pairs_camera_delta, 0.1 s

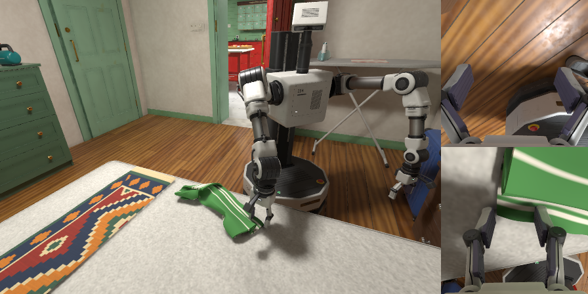R 137 254 803, -3 87 49, -80 -31 51, 49. L 856 231 1084, 3 89 45, -94 17 -29, 96. Camera 1122, -3 -89 -45

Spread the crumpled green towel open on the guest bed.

R: position x=-12 y=+0 z=+10 rotation rx=+0.8 ry=-0.1 rz=+0.1 grip=-10 | L: position x=+0 y=+0 z=+0 rotation rx=+0.0 ry=+0.0 rz=+0.0
